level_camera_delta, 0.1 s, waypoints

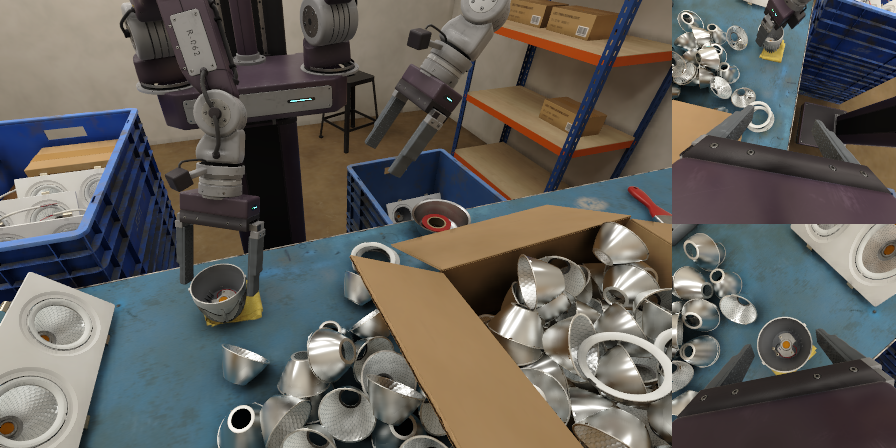R -194 436 397, -10 90 -42, -97 0 22, 107. L 84 300 572, -52 84 -16, -29 0 96, 100. Camera 512, -1 63 78, 100 1 0

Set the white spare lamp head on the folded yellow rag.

R483429527515495498500 L500500500
